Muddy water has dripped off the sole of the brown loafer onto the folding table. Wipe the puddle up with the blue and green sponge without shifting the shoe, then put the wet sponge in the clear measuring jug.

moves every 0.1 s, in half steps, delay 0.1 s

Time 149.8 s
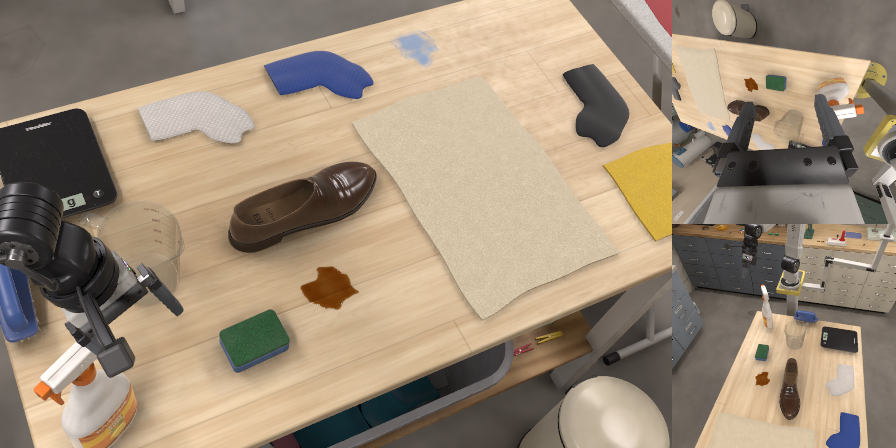C558 R471692332542590493426530439068

hold
R502502501503504500500
R502506504508512499500
R505512509520526500500
R508520516530542500500
R510524520538556499500
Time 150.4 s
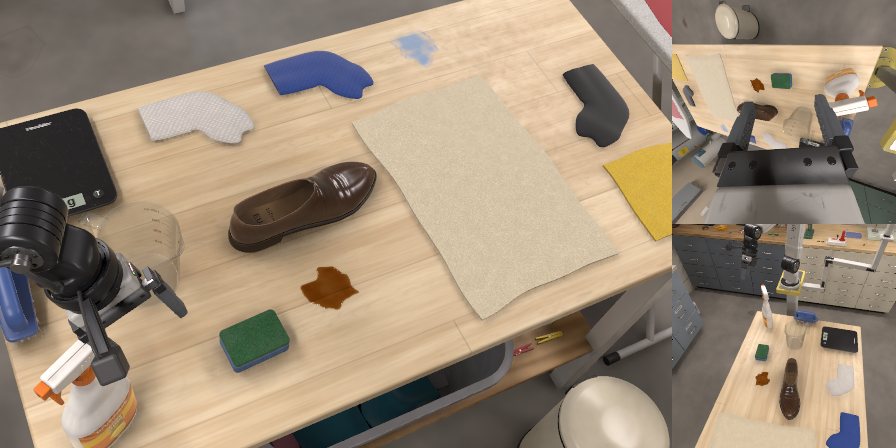C558 R472693333542591497419535453068

R510528523544562502500
R511528521548566504500
R513528523548568507500
R512528524547568508500
R512530524547566511500
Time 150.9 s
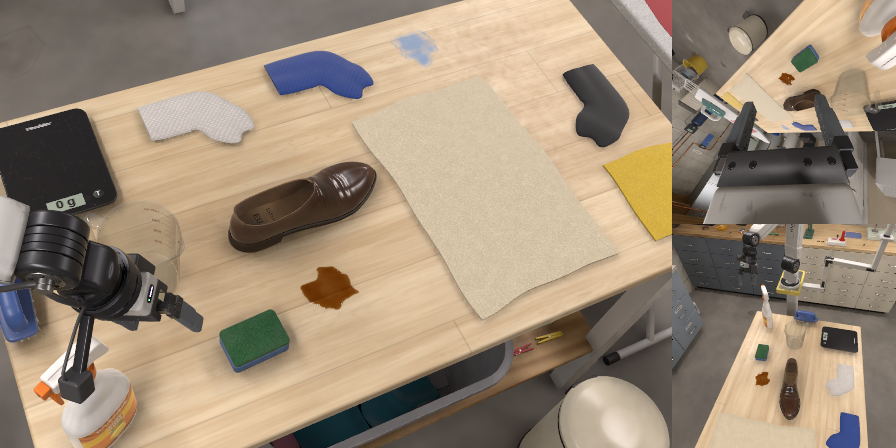C558 R475701339540591510410537522068

R512528524547566514500
R512528524546566516500
R512530524545568517500
R513530523544568519500
R513532523542566520500
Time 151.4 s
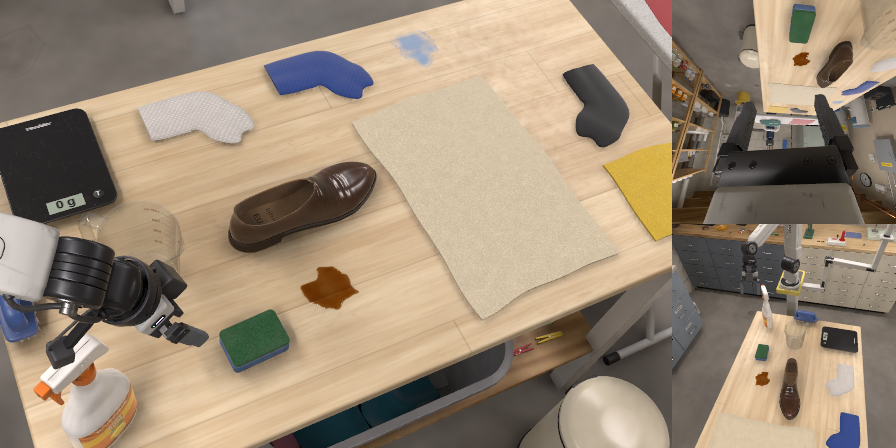C558 R478709346538589524441504580068

R512534524543566523500
R512534524542568525500
R513534523540568523500
R514538524539568525500
R513542525539568525500
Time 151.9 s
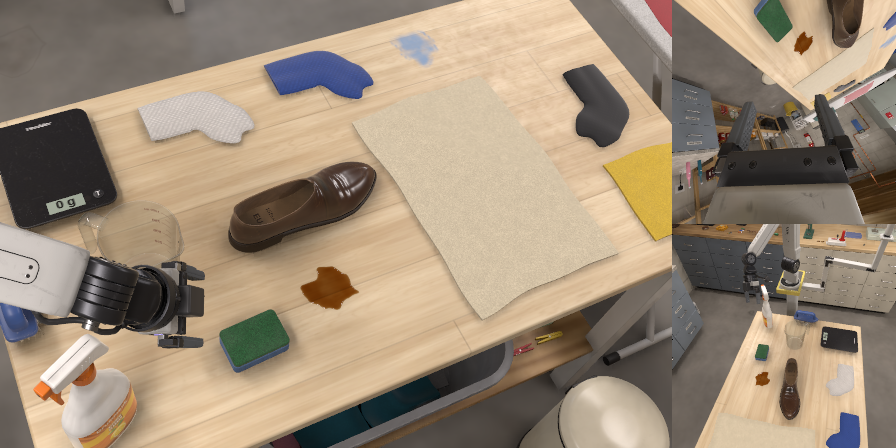C558 R482718352538586534501463593068

R514542524536570525500
R514542524536570525500
R514544524536570525500
R514546524535570527500
R516548525533570526500
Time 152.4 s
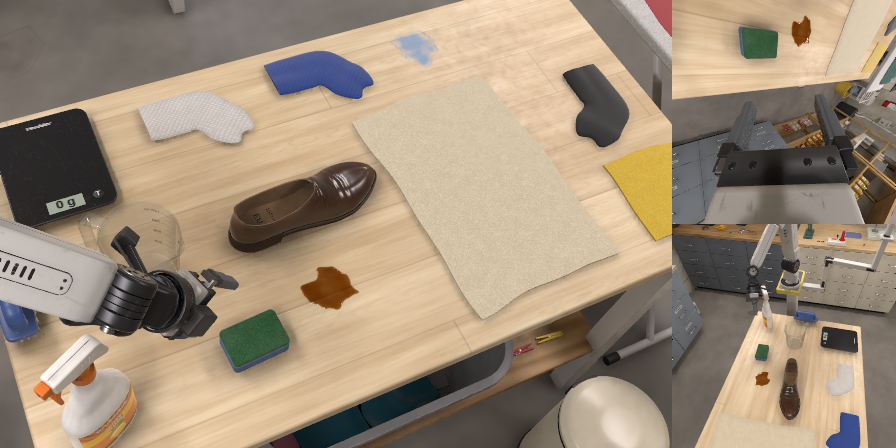C558 R485729359541583537563445555068

R516550525534570524500
R517552523534572524500
R517552523533572523500
R514552524534570521500
R513552523532566520500
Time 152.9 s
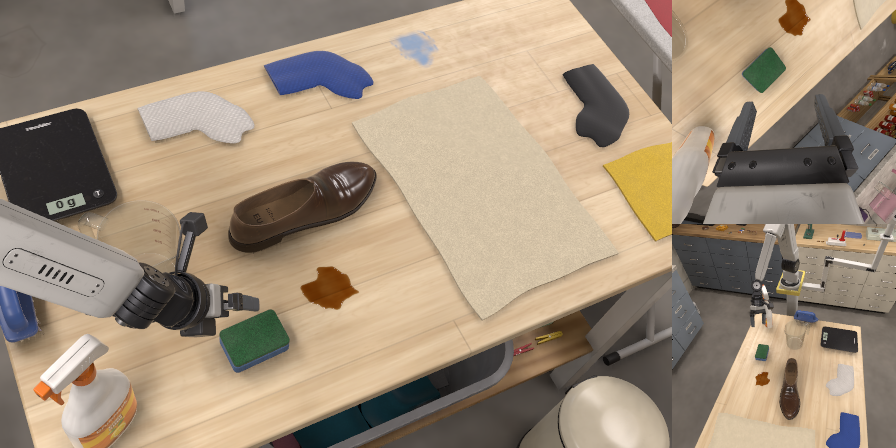C558 R490743365546582534589456486068

R514550518529560518500
R512544514527550514500
R509542512524542511500
R505542509520536510500
R507542508518534509500
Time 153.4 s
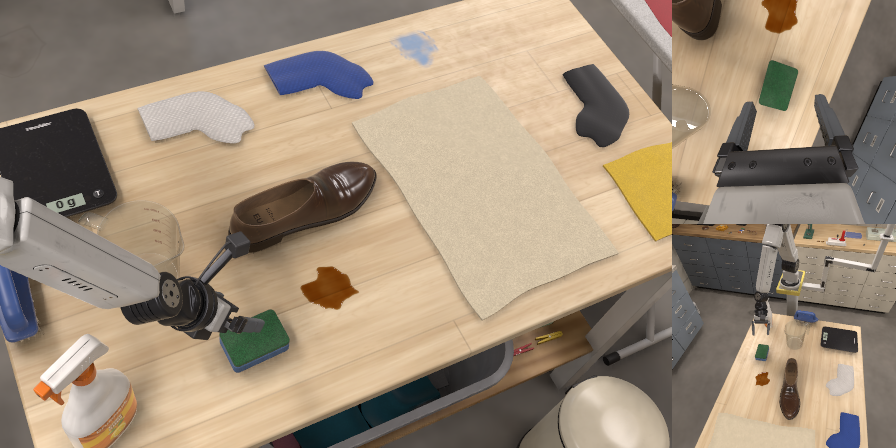C558 R492755369550581532576477440068

R507544508518532509500
R505554506518532509500
R502564504518532509500
R502556501515526507500
R501540498510518503500
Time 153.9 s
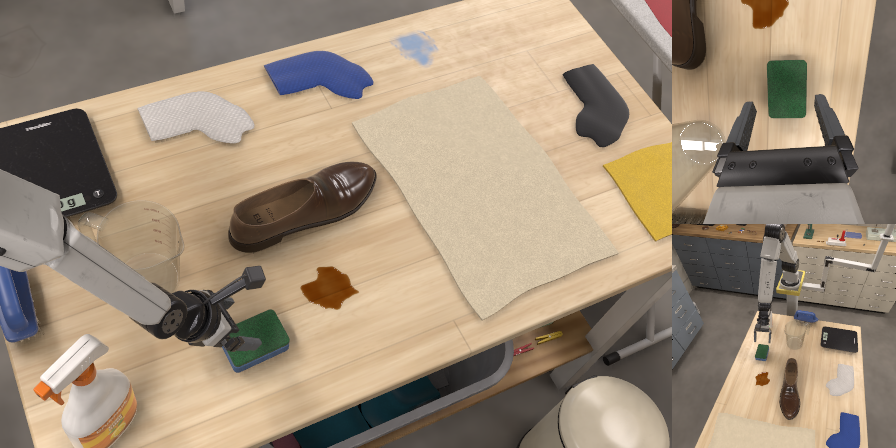C558 R494770371552580530554497416068

R501524498504510501500
hold
R502502501
hold
hold
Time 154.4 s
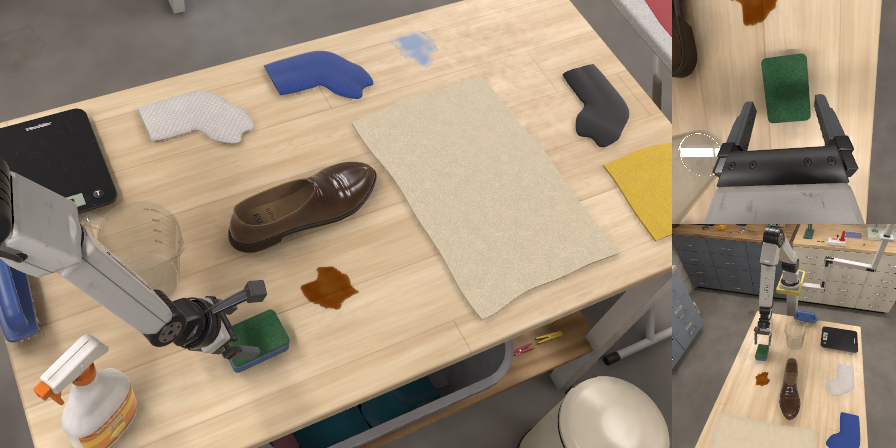C558 R494775371553580529549500413068

R502508501
R506518502
R509530502
R507538501
R506544499
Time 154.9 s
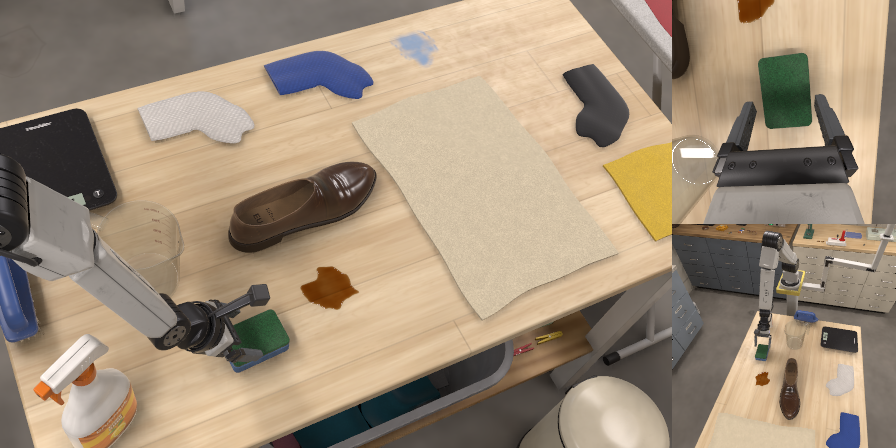C558 R495779371553580529549500413068

R501542498
R500534500
R500524500500500500497
hold
R500502500500500500497
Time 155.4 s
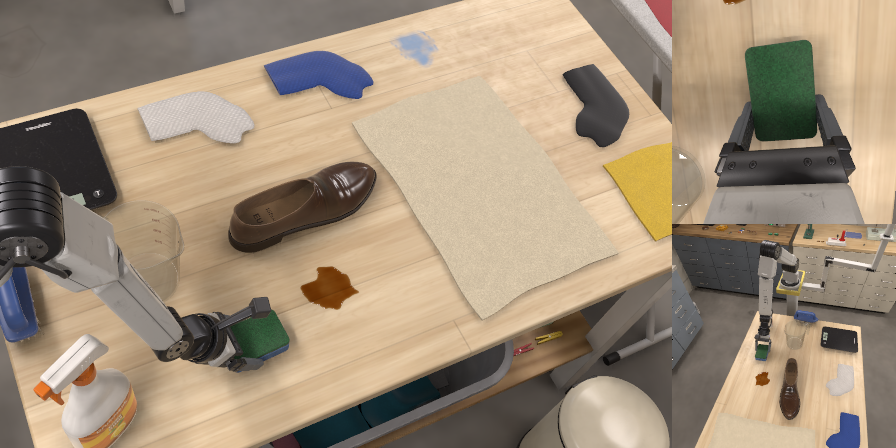C558 R496788371553580529549500413065

hold
R500500500500500500497
hold
R500500500502500501497
hold
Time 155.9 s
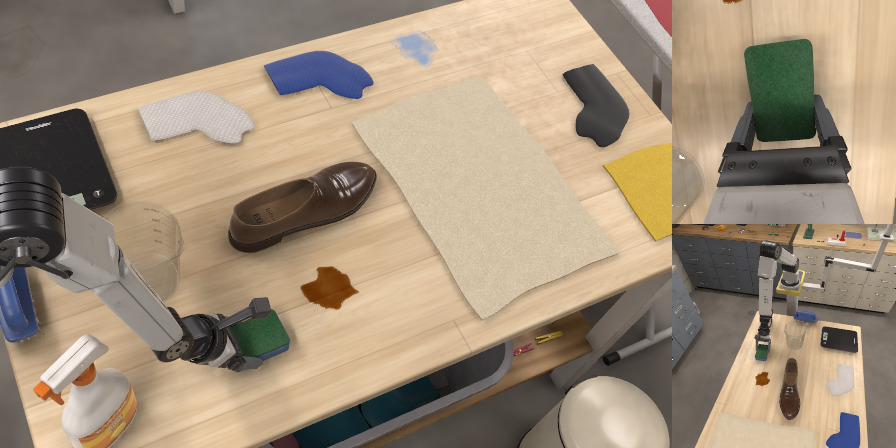C558 R496788371553580529549500413058

R500500500500500500497
hold
hold
R500488503500500500497
R504472505
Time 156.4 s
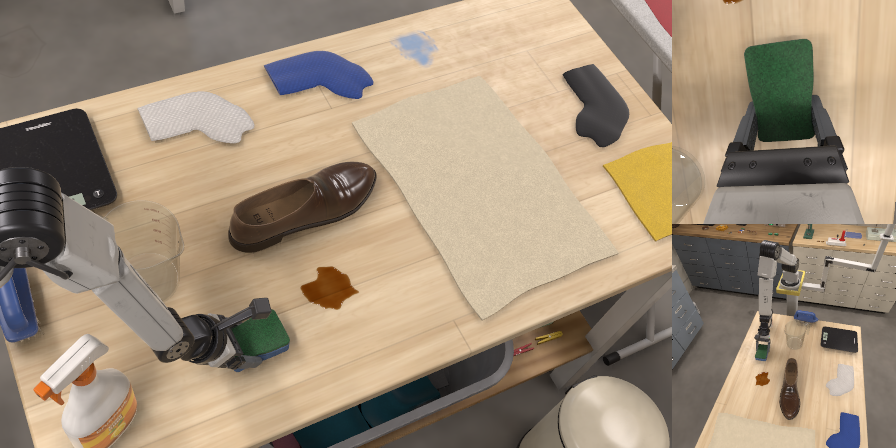C558 R496788371553580530549500413054

R510458513500496500497
R517452523500492500500
R528466539500488500497
R537486554500486500500
R542498560500484500500
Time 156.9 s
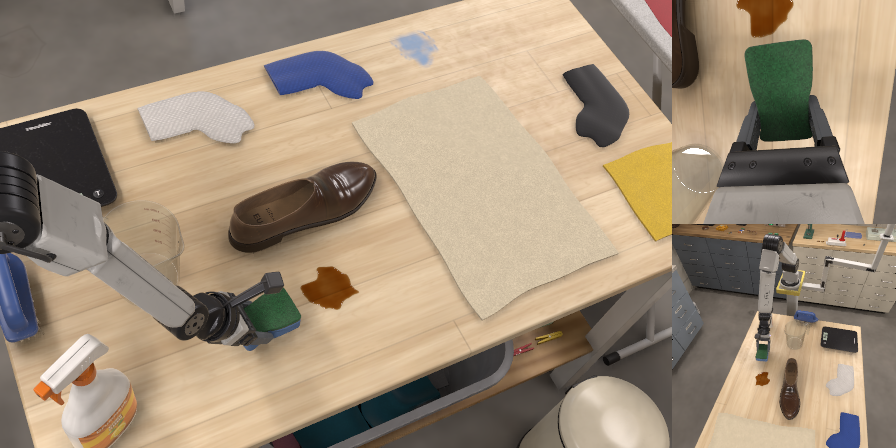C558 R499779377551580532553500415050

R545500563500482500500
R548502562500482500500
R548512565500482500500
R545522563500482500500
R532524547500486500500
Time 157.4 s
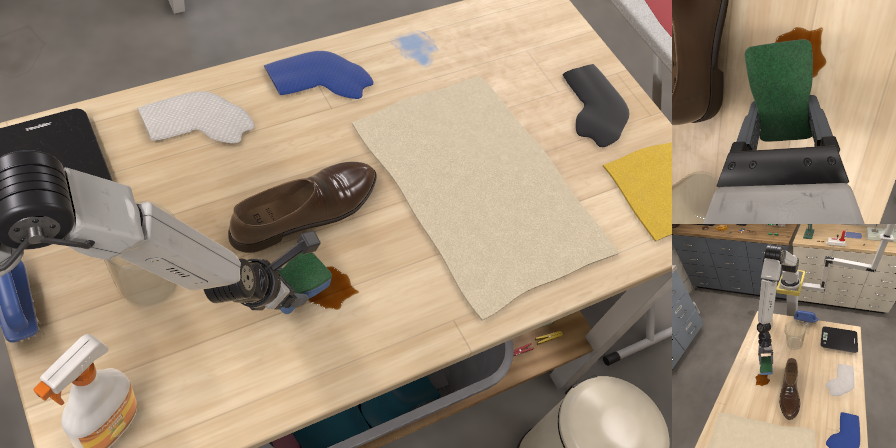C558 R513780395545580540567500426050

R519518528
R509508512503496500500
hold
R500500500500500500500
hold
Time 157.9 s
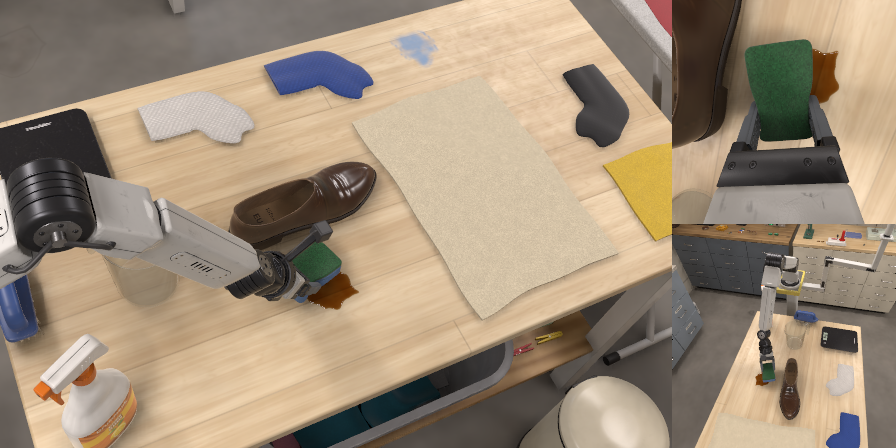C558 R516783400542579544571500430050

hold
R504510498
R509522495
R517528491
R524524488
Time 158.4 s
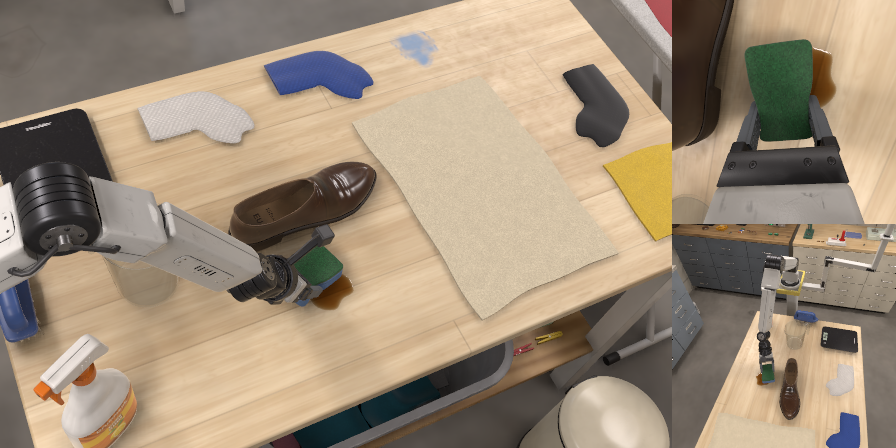C558 R518786400543580543571500430050

R532514485
R540506481
R546504477
R546504477
R543502480
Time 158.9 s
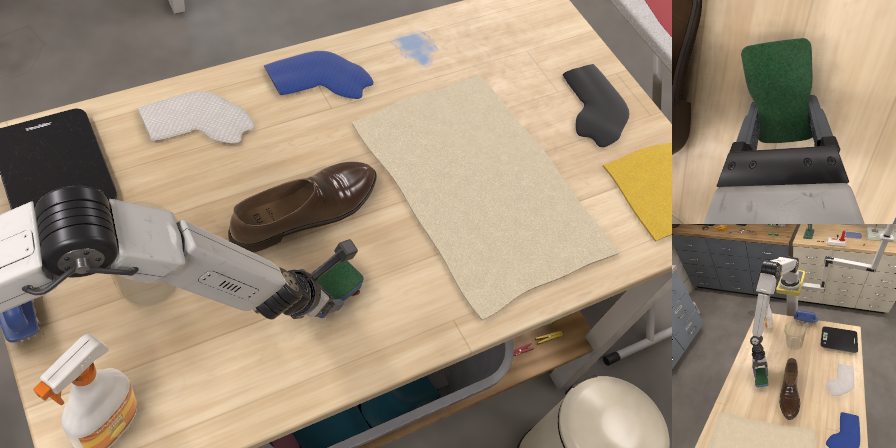C558 R527789395542579543571500430051

R537502485
R514502501
R488504519
R468502528
R452504529
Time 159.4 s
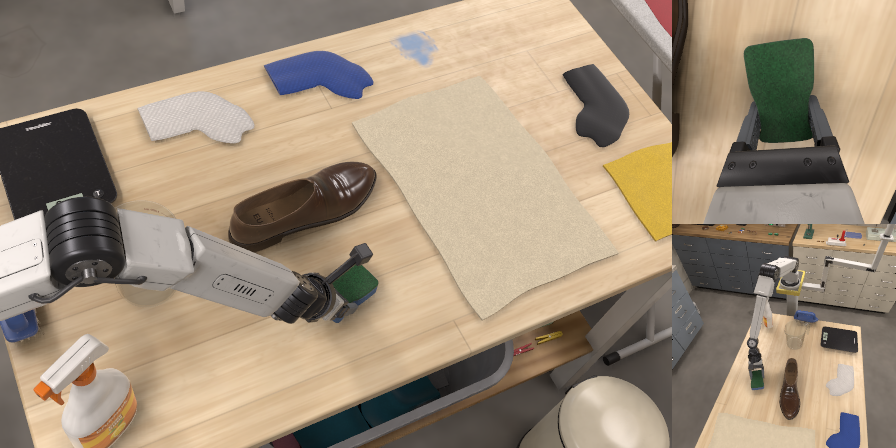C558 R531789395543579543571500430051

R446504527
R446504524
R454502520
R464504517
R477504510
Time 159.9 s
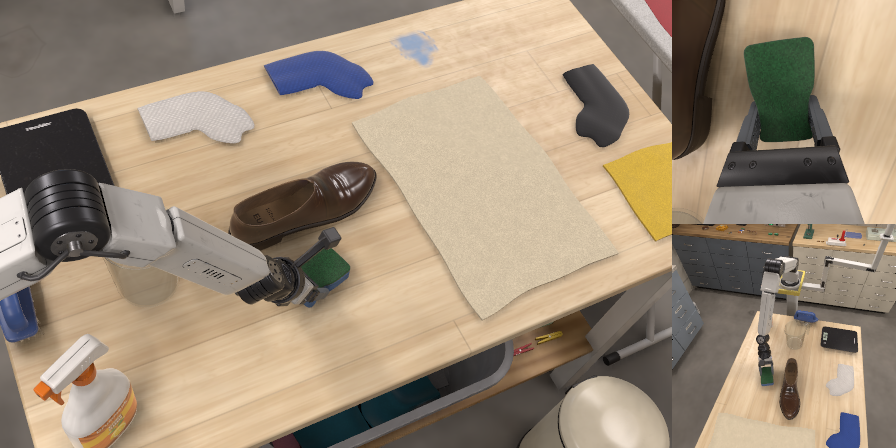C558 R519789401543579543571500430050

hold
hold
hold
R494490501497498500500
R493476499494496501500
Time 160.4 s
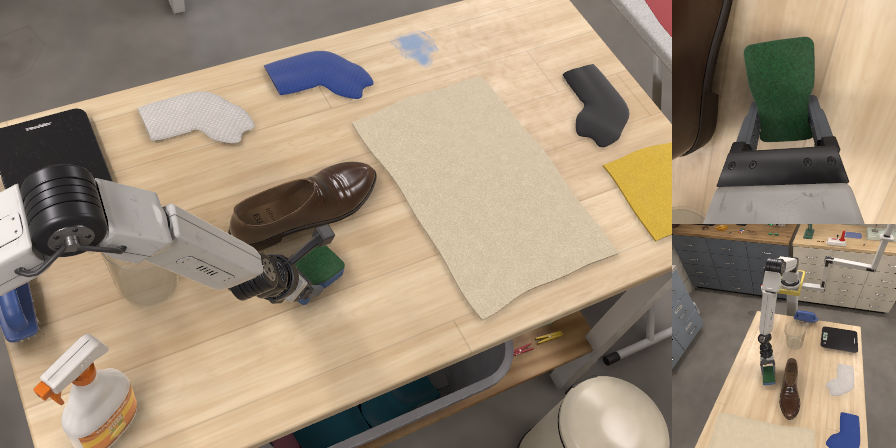C558 R518789402543579543571500430050

R496460499492494501500
R496452495490492500500
R494448495488492499500
R491446495487492500500
R488442496487490500500
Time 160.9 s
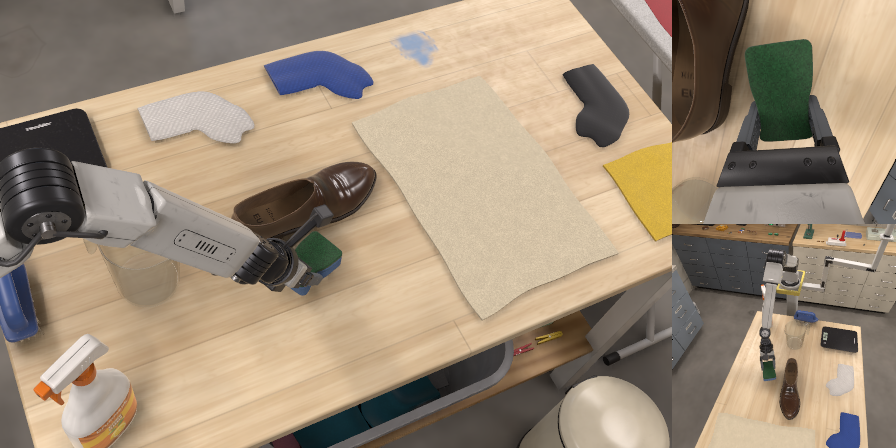C558 R516777401541583538575493435050

R482436494486488499500
R476432494482486497500
R471426495480482497500
R454414494475478496500
R434406494472472494500
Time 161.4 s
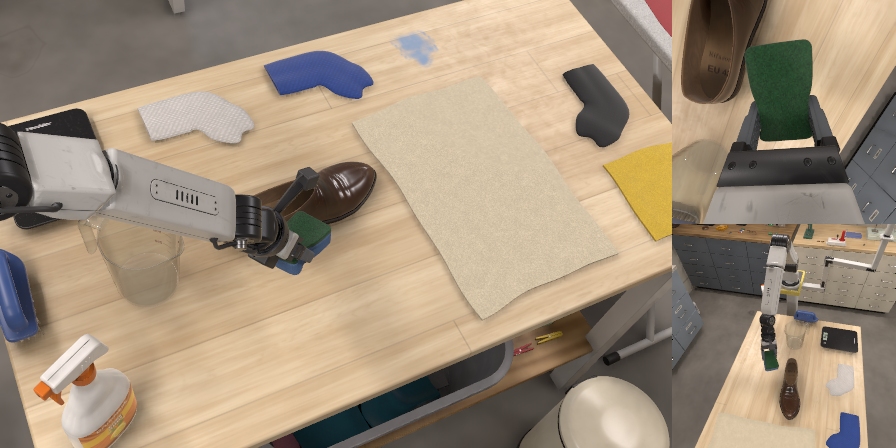C558 R511761400538587531582484445050

R417414496468468493497
R406430498465468496508
R401448497463468502508
R402464495463466509500
R407480496461468515508
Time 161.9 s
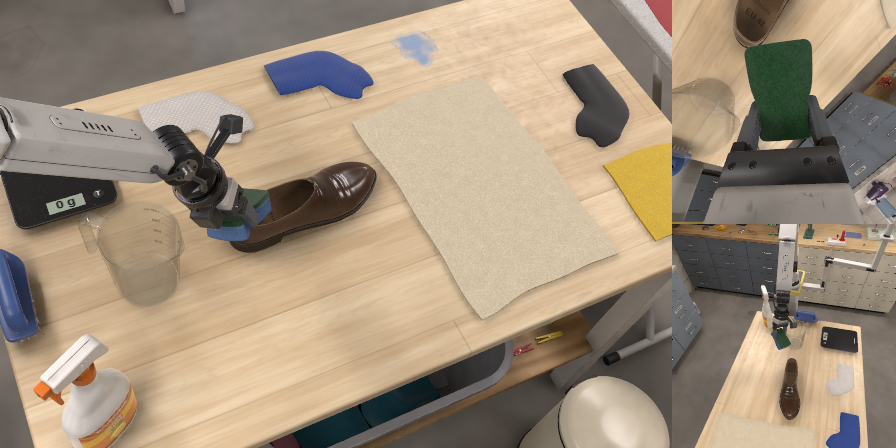C558 R486739398534593513593468480048

R410490496461470521508
R412498495462470523500
R417502496465470526500
R421504497468474525500
R431504497473478525500
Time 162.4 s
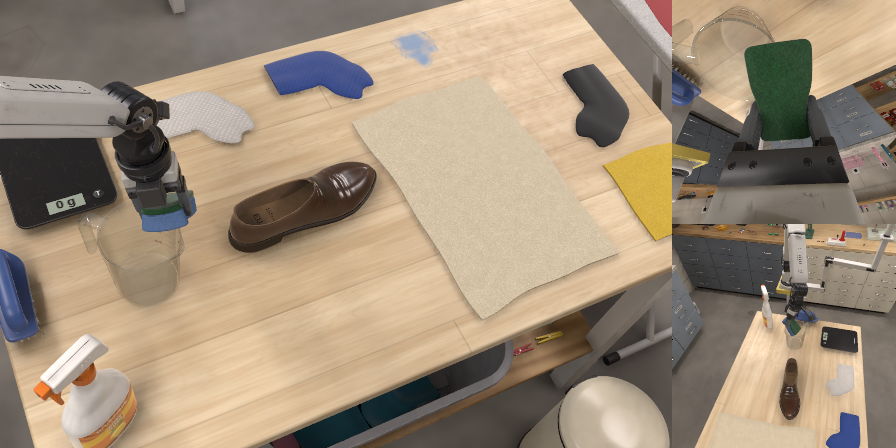C558 R463738397516598487598486515048

R451502498481484518500
R471502498489490511500
R487502500495496506500
hold
hold
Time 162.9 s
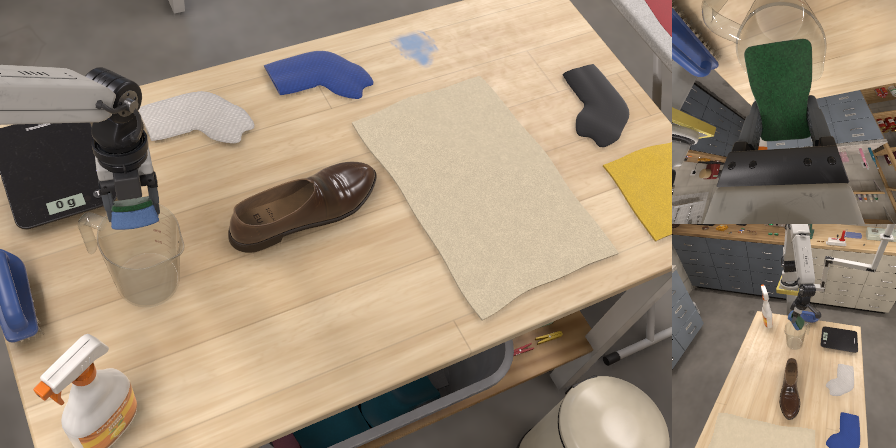C558 R454738396507597476596500527048

hold
R500510500
R500526500
R500548500
R500568500
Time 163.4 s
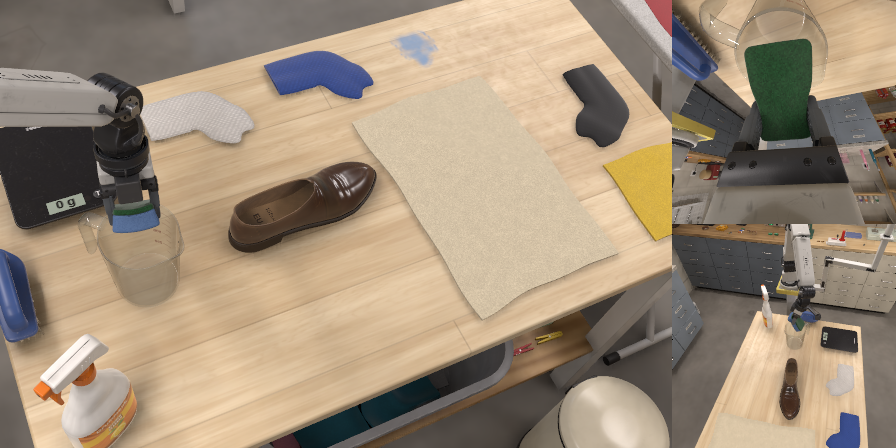C558 R454742397506597476596500526048

R500582500
R500586500
R500582500
R500574500
R500564500
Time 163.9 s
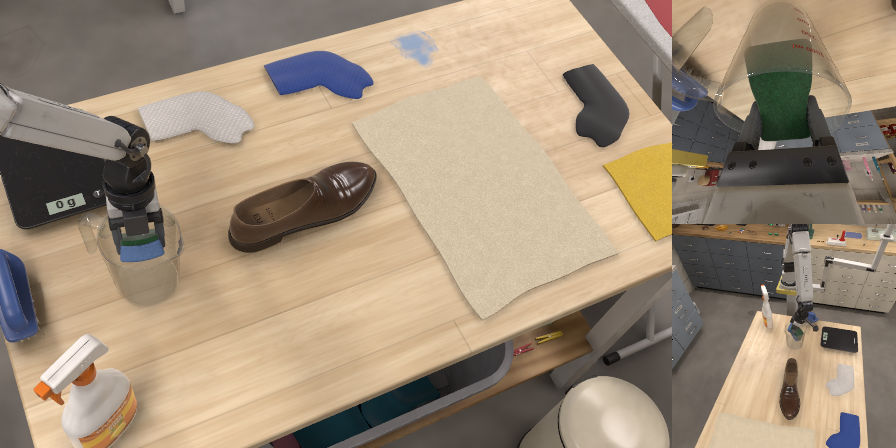C558 R454763397506597476596500526048

R500558500
R500546500
R500530500
R500514500
hold
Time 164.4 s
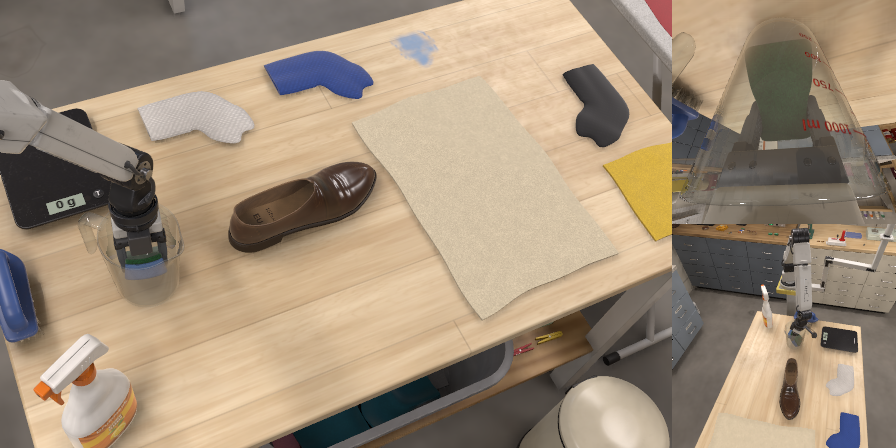C558 R454775397506597476596500526048

R500500500
hold
R500500500498500499520
hold
hold
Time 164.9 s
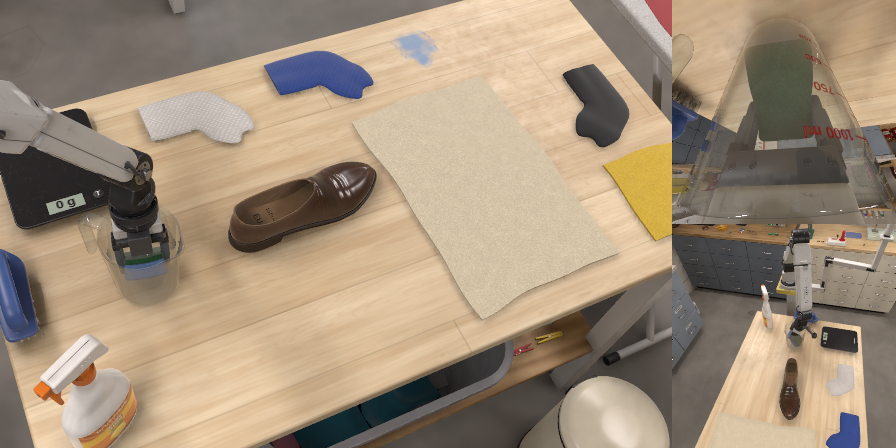C558 R454776397507597475596500526065

hold
R500498500
R500488500
R500474500
R500450500
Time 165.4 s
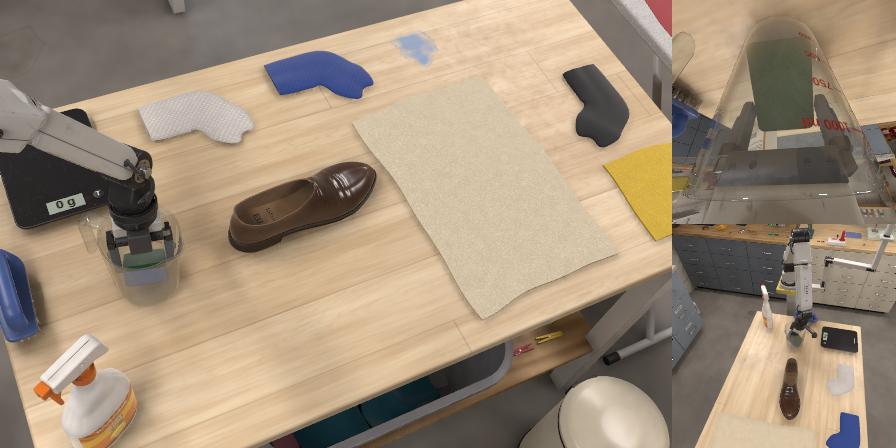C558 R454774397507597475596500526068

R498430499
R500416500
R500412500
R500408503494500501500
R499406504488500499500
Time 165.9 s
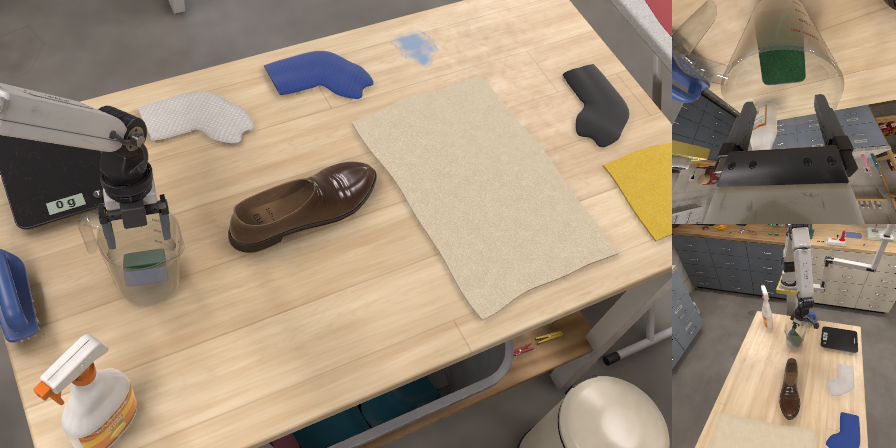C558 R454754397507597475596500526068

R497408510481500495500
R497416510475500493500
R497438510479500494500
R499460507485500496500
R500482503
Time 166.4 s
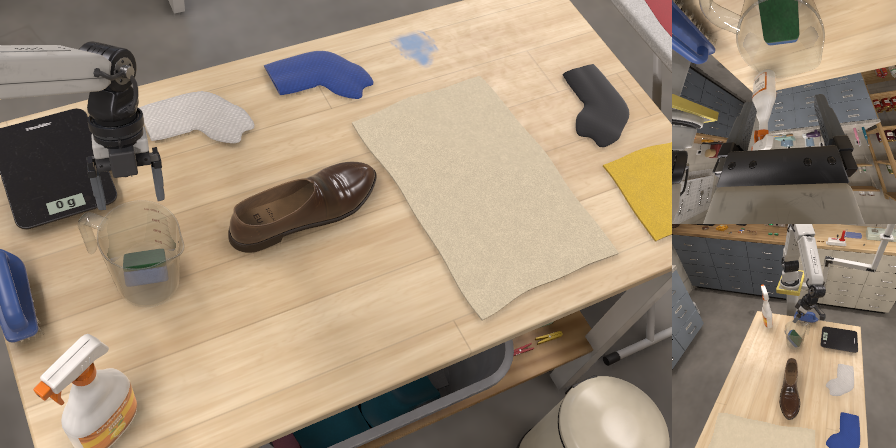C558 R453733399511591460596500527068

hold
hold
hold
R500500500
hold
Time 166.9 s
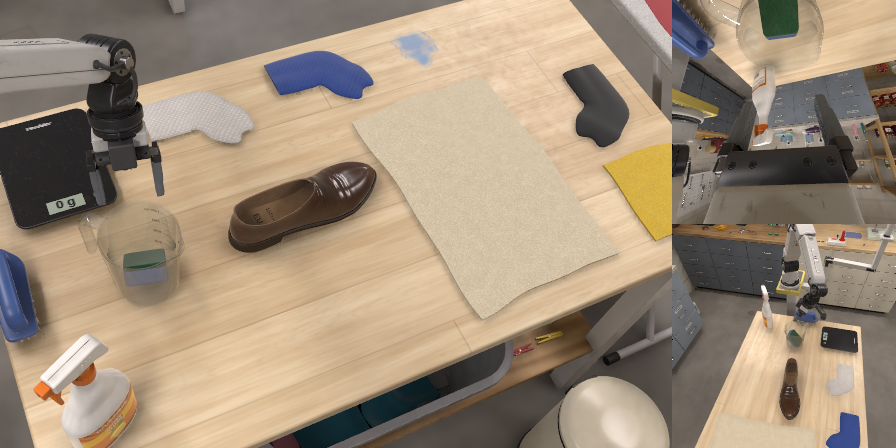C558 R453731399512590458596500527068

hold
hold
hold
hold
hold
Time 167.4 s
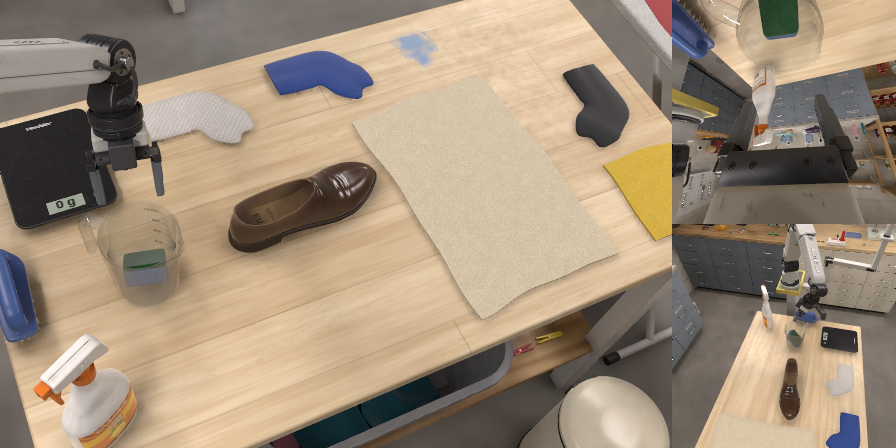C558 R453731399512590458596500527068

hold
hold
hold
hold
hold
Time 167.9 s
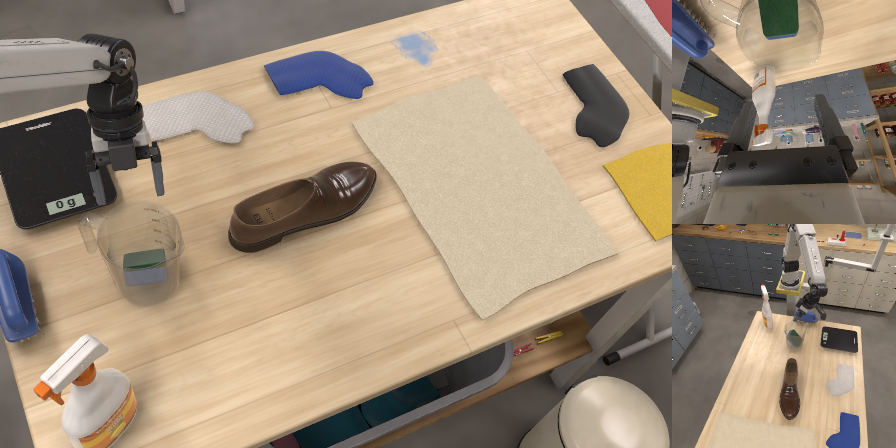C558 R453731399512590458596500527068

done
